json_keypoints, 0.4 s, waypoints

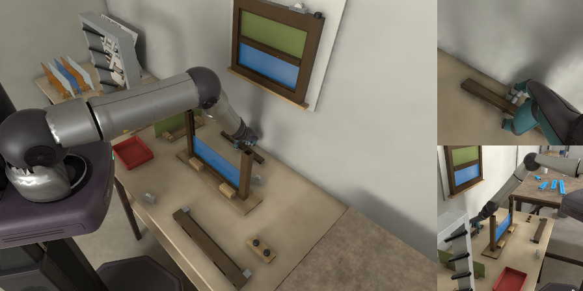R 592 404 19, -11 18 -98, 85 53 0, 37, tips 15 20 124, 24 72 125, 6 72 125, -10 40 66, -21 39 59. Camera 316 -446 845, 15 72 -68, 98 -20 0
{"arm": {"points": [605.0, 382.9, 136.5, 567.5, 389.0, 19.2, 616.1, 419.1, 19.1], "thumb": [15.2, 20.2, 123.8], "index": [23.5, 72.4, 124.8], "middle": [6.0, 72.3, 124.6], "ring": [-10.0, 40.2, 65.6], "little": [-21.5, 39.1, 59.1]}}

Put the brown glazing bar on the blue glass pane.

{"arm": {"points": [604.9, 383.1, 134.5, 568.2, 389.8, 17.1, 615.1, 418.7, 17.1], "thumb": [14.6, 21.0, 124.2], "index": [24.1, 71.5, 125.1], "middle": [6.0, 66.4, 125.3], "ring": [-10.0, 40.2, 66.6], "little": [-21.5, 39.1, 60.1]}}
